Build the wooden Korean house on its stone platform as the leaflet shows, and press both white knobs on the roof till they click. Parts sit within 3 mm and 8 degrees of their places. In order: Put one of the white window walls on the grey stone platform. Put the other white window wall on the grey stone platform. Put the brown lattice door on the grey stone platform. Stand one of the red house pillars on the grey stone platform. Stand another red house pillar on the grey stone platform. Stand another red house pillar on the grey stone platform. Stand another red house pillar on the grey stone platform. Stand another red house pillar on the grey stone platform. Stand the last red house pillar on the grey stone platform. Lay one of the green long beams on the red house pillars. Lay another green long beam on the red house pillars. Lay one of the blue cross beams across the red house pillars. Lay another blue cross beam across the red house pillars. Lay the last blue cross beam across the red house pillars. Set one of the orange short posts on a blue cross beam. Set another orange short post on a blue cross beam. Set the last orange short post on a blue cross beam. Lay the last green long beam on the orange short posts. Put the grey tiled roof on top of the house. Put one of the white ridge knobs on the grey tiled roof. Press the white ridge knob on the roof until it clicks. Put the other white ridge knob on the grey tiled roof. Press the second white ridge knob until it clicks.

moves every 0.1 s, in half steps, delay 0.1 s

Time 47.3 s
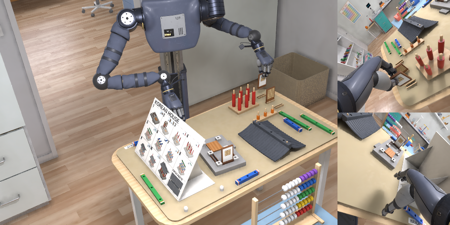C533 R486788683500600500543500410096t515488623i521606624m504606625r487607622l472604602e394733698 L609772754500600500454500589003t515463624i523445625m507446626r490459558l479460553e542714830

L502428466500520502500r500499498l500499499e525536475
L497448456502524502500e541534476
L489472447502528500500e553518483
L480488437500532500500r499499499l500499499e563506490
L470490428498532500500e573496490
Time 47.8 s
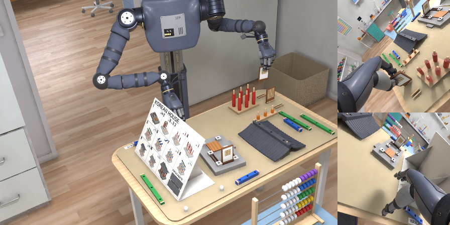C533 R486788683500600500543500410096t515488623i521606624m504606625r487607622l472604602e394733698 L608757742500600500473500596003t515463624i523445625m507446626r490458556l478459552e551720825

L462492424500532500500e571502482
L458494423500530500500
L455494421500526500500
L453494421500524502500
L453494421498526502500
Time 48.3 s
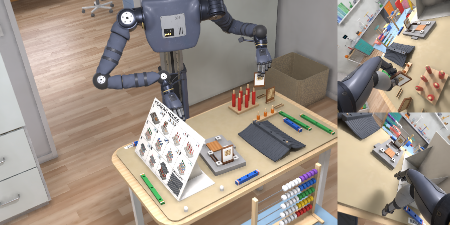C533 R486788683500600500543500410096t515488623i521606624m504606625r487607622l472604602e394733698 L597756721500600501501499600003t515463624i523445625m507446626r489458556l478458551e570722819

L453496421498526500500
L452496423500524500500
L450496425500526500500
L450498423498526500500
L450498423498526502500
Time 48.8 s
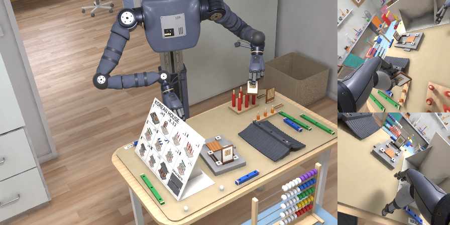C533 R486788683500600500543500410096t515488623i521606624m504606625r487607622l472604602e394733698 L582755698500600501527499596003t515463624i523445625m507446626r489458556l478458551e592727797

L452498423498524502500e548512407
L452498423498522502500e536514404
L450498423500520500500e524516401
L450500425500518500500
L448500425498518502500
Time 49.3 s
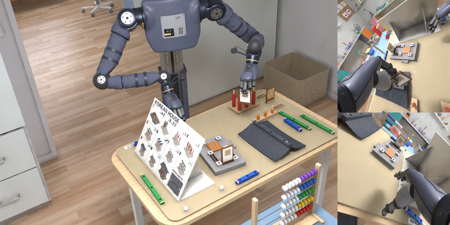C533 R486788683500600500543500410096t515488623i521606624m504606625r487607622l472604602e394733698 L569755678501600501546499589002t515463624i523445625m507446626r489458556l478458551e601730771

L446500427498518502500
L444500427498518502500
L446502425498518502500
L446502425498518502500
L448502425498518500500e461514410
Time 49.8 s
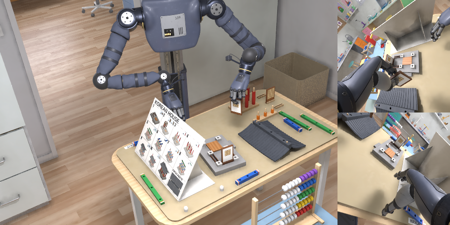C533 R486788683500600500543500410096t515488623i521606624m504606625r487607622l472604602e394733698 L557755660500600500559500581002t515463624i523445625m507446626r489458556l478458551e598734750

L450502427500520500500e459508413
L448500427500520500500
L448500427498518500500
L448500425498520500500
L448502425498522502500
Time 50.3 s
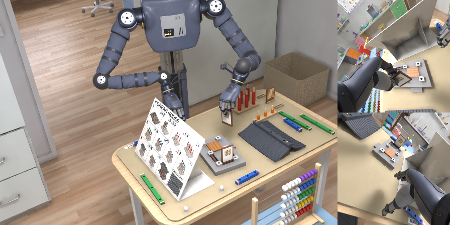C533 R486788683500600500543500410096t515488623i521606624m504606625r487607622l472604602e394733698 L543756639500600501573499569002t515463624i523445625m507446626r489458556l478458551e587735726

L450502427498522502500t502486496r500499500
L452504427498524500500
L454504427498528500500
L462518438500526500500
L471542452500518500500
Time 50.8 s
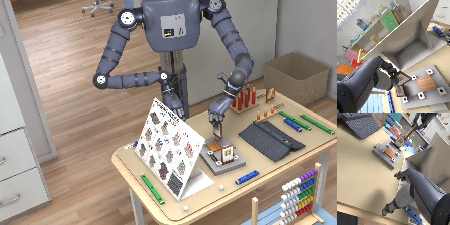C533 R486788683500600500543500410096t515488623i521606624m504606625r487607622l472604602e394733698 L530757619500600500587500549003t516463625i523445626m507446626r490457556l478458551e574727704

L484566469498510500500
L493584488
L498580500
L500560502
L500534500
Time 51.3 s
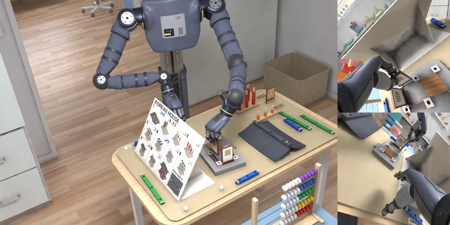C533 R486788683500600500543500410096t515488623i521606624m504606625r487607622l472604602e394733698 L526776614500600500590500543003t516463625i523445626m507446626r490457556l478458551e565726698

hold
hold
hold
hold
hold
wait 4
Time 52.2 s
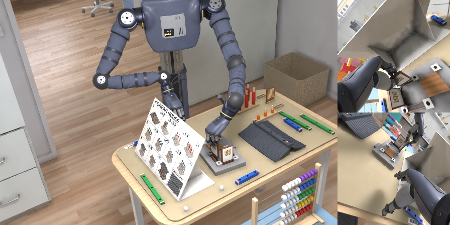C533 R486788683500600500543500410096t515488623i521606624m504606625r487607622l472604602e394733698 L526778614500600500590500544003t516463625i523445626m507446626r490457556l478458551e563726699

hold
L500500500500504502500
L500500498500508502500
L500500496498510504500
L500502496498510504500
L500504500498510504500
L498506500498510502500
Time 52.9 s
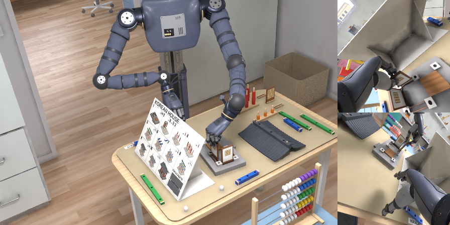C533 R486788683500600500543500410096t515488623i521606624m504606625r487607622l472604602e394733698 L527779613498600499593503537003t516463625i523445626m507446626r490457556l478458551e563725697

L500506500
L500504500t500486495i499507497
L500504500
L500502500
hold
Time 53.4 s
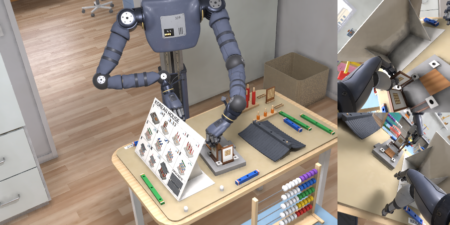C533 R486788683500600500543500410096t515488623i521606624m504606625r487607622l472604602e394733698 L526780613497600498594504533003t515463625i523445625m507446626r490457556l478458551e562724696

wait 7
L498500502
L498502504498498500500
L500506504
L500508502498498500500
L500510500
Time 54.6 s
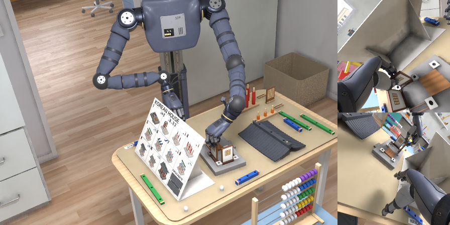C533 R486788683500600500543500410096t515488623i521606624m504606625r487607622l472604602e394733698 L526781613497600497594504534002t515463625i523445625m507446626r490457556l478458551e562725697

L500510502
L500510502
hold
Lt502486495i499506498m499508496
hold
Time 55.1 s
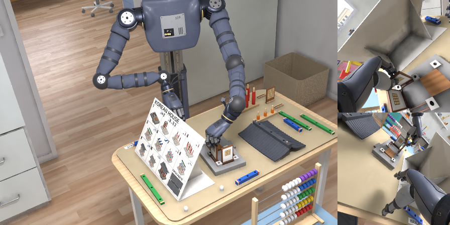C533 R486788683500600500543500410096t515488623i521606624m504606625r487607622l472604602e394733698 L526781613497600496594504535002t515463624i524446625m507446626r490457556l478458551e562725697

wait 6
L500508504
L500504504
L502500504
L502496504
L500494502
L500492500
L500496498
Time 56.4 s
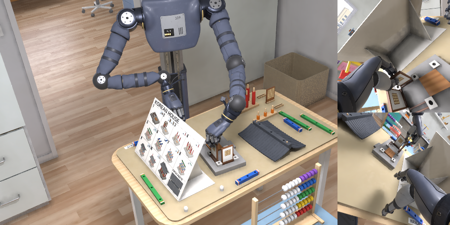C533 R486788683500600500543500410096t515488623i521606624m504606625r487607622l472604602e394733698 L526781614497600497594504535003t515463624i524445625m507446625r490457556l478458551e562726698

L502500498
L500502498
hold
hold
hold
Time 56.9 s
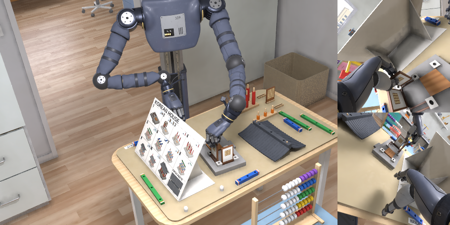C533 R486788683500600500543500410096t515488623i521606624m504606625r487607622l472604602e394733698 L526780613497600497594504535003t515463624i524445625m507446625r490457556l478458551e562725697

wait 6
L500502500
L500504500
L500504500
L500504500
L500506500
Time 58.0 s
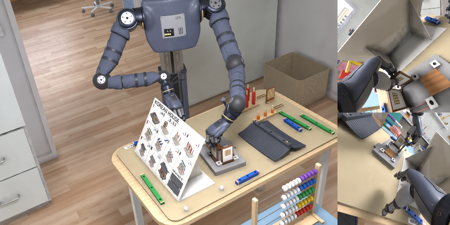C533 R486788683500600500543500410096t515488623i521606624m504606625r487607622l472604602e394733698 L526781613497600497594504535003t515463624i524445625m507446625r490457556l478458551e562725697

L500506500t503486495
L500504500
L500502500
L500502500
hold
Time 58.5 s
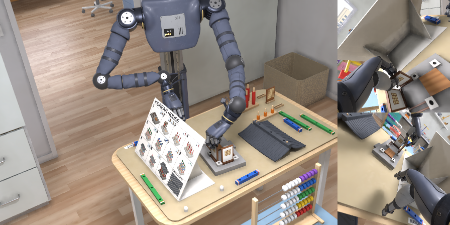C533 R486788683500600500543500410096t515488623i521606624m504606625r487607622l472604602e394733698 L526782613497600497594504535003t516463624i524445625m507446625r490457556l478458551e561725697

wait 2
L498504500
L498508500
L500508500
L500506500
L500504500
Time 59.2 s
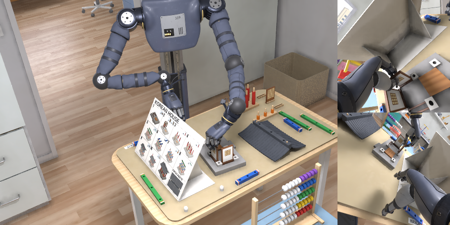C533 R486788683500600500543500410096t515488623i521606624m504606625r487607622l472604602e394733698 L526784613497600497594504535003t516463624i524445625m507446625r490457556l478458551e561725697

Lt501486496
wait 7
L500504500
Lt501489496i499505498m499506497
Lt500496499i500502499m500502499
Lt500501500i500499500m500499500
L500504500t500502500i500498500m500498500
Lt500503500i500497500m500497500
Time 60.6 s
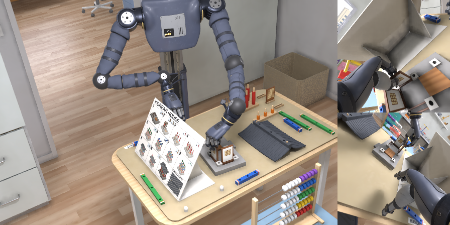C533 R486788683500600500543500410096t515488623i521606624m504606625r487607622l472604602e394733698 L526784613497600497594504535004t516464625i524444625m507445626r490457556l478458551e560725696

Lt500504500i500496500m500496500
Lt500508500i500491500m500490500r500502504l501502503
Lt499506500r500501503l500501503
Lt499503500r500502507l500501504
Lr500500504l500501502
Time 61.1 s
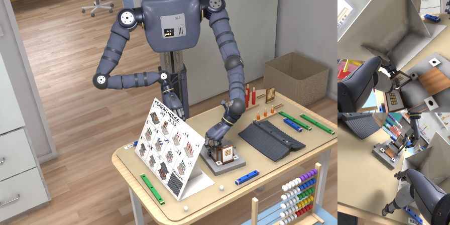C533 R486788683500600500543500410096t515488623i521606624m504606625r487607622l472604602e394733698 L526785613497600497594504535022t515472625i524435625m507435625r490458559l478459553e560725697

L500500500r500500504l501503504
Lr500500502l501502503
Lr500500502l501501503
Lr500500502
Lr500500502
L500496500r500501501l500499501
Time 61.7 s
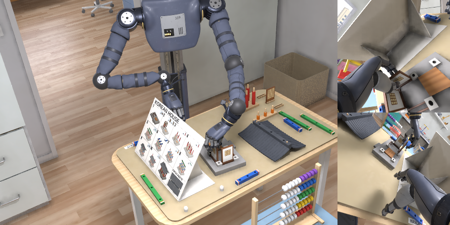C533 R486788683500600500543500410096t515488623i521606624m504606625r487607622l472604602e394733698 L526785613497600497594504535023t515472625i524434625m507434626r490459565l479462558e560725697

L500478502r500501501
L502456502
L504438506500494498500
L509432513502486498500t500503500i500497500m500497500
L522444529502478500500
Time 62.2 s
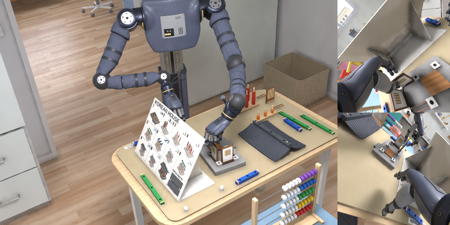C533 R486788683500600500543500410096t515488623i521606624m504606625r487607622l472604602e394733698 L527776613498600497593503536023t515472625i524434625m507434626r490460566l479461559e564726698

L535458546502472500500
L547470561502472500500
L554474567502474500500
L558480569504476500500
L556484567504478498500
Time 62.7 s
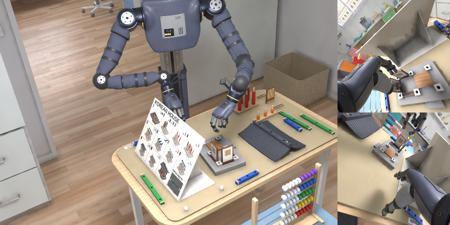C533 R486788683500600500543500410096t515488623i521606624m504606625r487607622l472604602e394733698 L536765626499600497582503557029t515475625i524431625m507431626r490460566l479461559e578733713

L556488565502480498500
L556488565502480500500
L556492569502478500500
L556496571504476500500
L554500571502474500500
